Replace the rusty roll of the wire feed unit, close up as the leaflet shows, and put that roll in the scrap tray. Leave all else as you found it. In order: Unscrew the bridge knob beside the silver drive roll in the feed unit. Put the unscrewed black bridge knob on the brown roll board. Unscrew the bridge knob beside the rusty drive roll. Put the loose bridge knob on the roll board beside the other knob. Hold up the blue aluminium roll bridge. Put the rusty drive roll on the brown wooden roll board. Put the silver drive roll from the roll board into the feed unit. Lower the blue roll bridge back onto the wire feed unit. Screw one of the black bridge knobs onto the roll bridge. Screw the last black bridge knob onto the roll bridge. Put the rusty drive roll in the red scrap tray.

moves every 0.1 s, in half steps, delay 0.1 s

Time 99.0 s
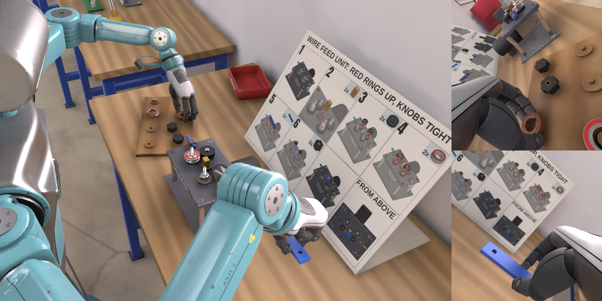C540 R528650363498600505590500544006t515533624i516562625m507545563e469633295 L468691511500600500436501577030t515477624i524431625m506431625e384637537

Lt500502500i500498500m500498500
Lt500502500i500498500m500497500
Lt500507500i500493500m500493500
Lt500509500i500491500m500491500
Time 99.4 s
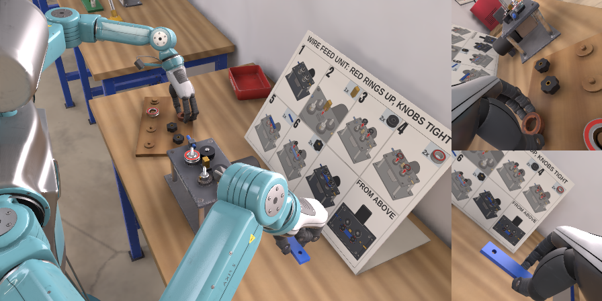C540 R528650363498600505590500544006t515533624i516562625m507545563e469633295 L468691511501600500436501577038t515480624i524427625m506426625e384637537

Lt500510500i499491500m500492500
Lt501508501i499494500m500494500
L500496500i499496500
L500482500t501501500i500499500m500499500
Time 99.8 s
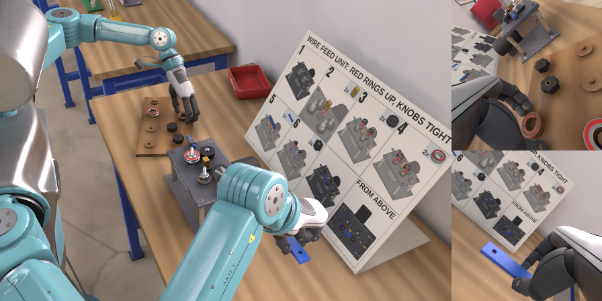C540 R528650363498600505590500544006t515533624i516562625m507545563e469633295 L468691511500600500436500577053t515488624i523420625m506419625e384637537

L496464501500496500500t500492500i500502500m500502500
L486448502500490500500t501483498i500507500m500507499
L470450504500484500500t500498500i501503500m500503500
L447466505500482500500
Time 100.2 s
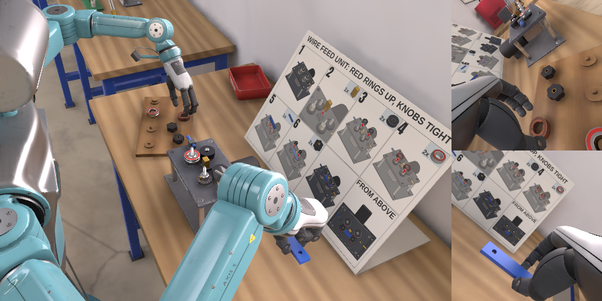C540 R528650363498600505590500544006t515533624i516562625m507545563e469633295 L463681511500600500430500571040t516479624i524424625m506423625e379635537

L429484507500480500500
L421496509500480500500
L431502508498484501500
L451506506498488501500
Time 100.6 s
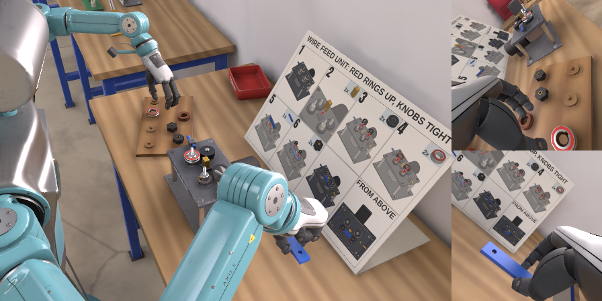C540 R528650363498600505590500544006t515533624i516562625m507545563e469633295 L449680513501600500422501562046t515484624i524423625m506423625e361636537

L473508502
L488506502501498502500
hold
L500500500
